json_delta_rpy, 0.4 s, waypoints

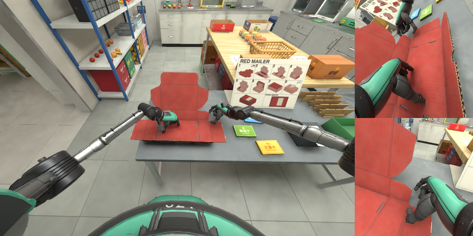R 573 -192 24, 1 50 -87, 100 -2 0, 38, tips 15 11 115, 15 85 121, 6 43 74, -10 40 66, -22 39 59. L 496 41 15, 1 -1 -100, -51 86 -1, 60, tips 15 6 125, 15 -94 127, 6 -44 64, -10 -41 57, -21 -40 52. Base. Head 1 47. Camera 102 1 578, 64 1 -77, 2 -100 0

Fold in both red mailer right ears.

{"right": {"position": {"x": -8.4, "y": 27.6, "z": 2.8}, "rotation": {"roll": 0.0, "pitch": 0.3, "yaw": 0.0}, "grip": 0.31, "thumb": {"thumb_x": 0.0, "thumb_y": 6.7, "thumb_z": -7.4}, "index": {"index_x": 0.3, "index_y": -8.3, "index_z": -10.8}, "middle": {"middle_x": 0.0, "middle_y": 0.0, "middle_z": 0.1}, "ring": {"ring_x": 0.0, "ring_y": 0.0, "ring_z": -0.9}, "little": {"little_x": 0.2, "little_y": 0.0, "little_z": -0.6}}, "left": {"position": {"x": -2.3, "y": 3.3, "z": -20.2}, "rotation": {"roll": 0.4, "pitch": 0.7, "yaw": 0.0}, "grip": 0.47, "thumb": {"thumb_x": 1.0, "thumb_y": -23.6, "thumb_z": 2.6}, "index": {"index_x": 1.0, "index_y": 16.5, "index_z": 1.8}, "middle": {"middle_x": 0.0, "middle_y": -1.0, "middle_z": -0.7}, "ring": {"ring_x": -1.0, "ring_y": -0.9, "ring_z": -0.8}, "little": {"little_x": -0.1, "little_y": -1.3, "little_z": -0.7}}, "base": {"forward": 0.0, "left": -0.2, "turn_left": 0.0}}
